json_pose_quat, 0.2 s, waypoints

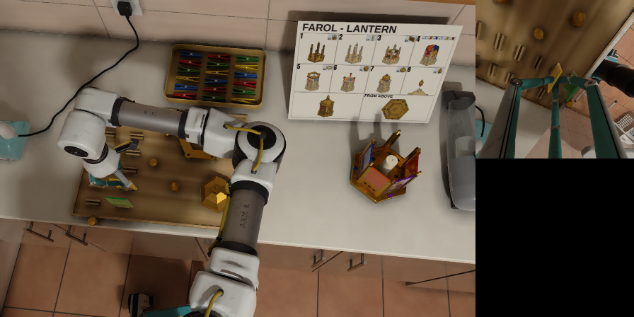R 457 -7 981, 0 0 -100, -97 26 0, 1, tips 0 -7 199, 4 5 198, -4 5 199. Base. Camera 63 -264 2041, 36 -6 -93, -16 -99 0
{"arm": {"position": [0.457, -0.007, 0.981], "rotation": [0.001, 0.608, -0.794, -0.002], "gripper": 0.001, "thumb": [0.000, -0.007, 0.199], "index": [0.004, 0.005, 0.198], "middle": [-0.004, 0.005, 0.199]}, "base": [0.000, 0.000, 0.000]}

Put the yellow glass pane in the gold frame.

{"arm": {"position": [0.457, -0.007, 0.990], "gripper": 0.008, "thumb": [0.000, 0.007, 0.194], "index": [-0.010, -0.005, 0.191], "middle": [0.009, -0.006, 0.191]}}
